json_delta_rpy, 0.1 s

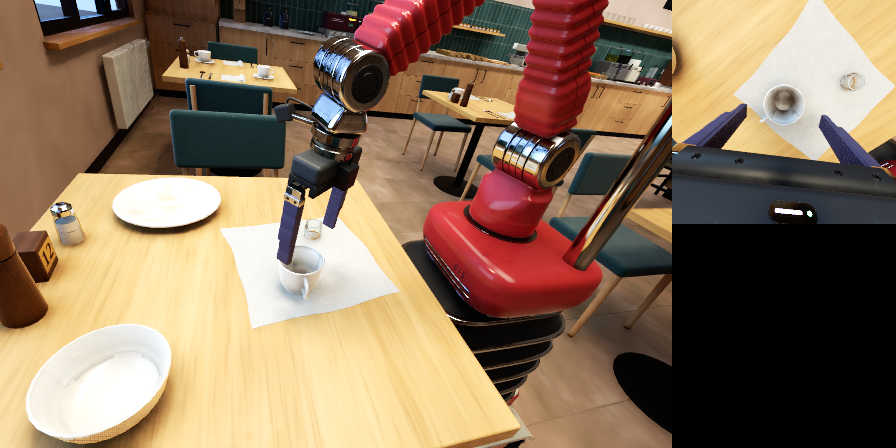R 522 87 126, 8 -7 -99, -71 -70 0, 128. Camera 644 538 462, -29 -79 -54, -96 25 15

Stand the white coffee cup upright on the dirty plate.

{"arm": {"position": {"x": 1.5, "y": -1.2, "z": -13.2}, "grip": 0.92}}
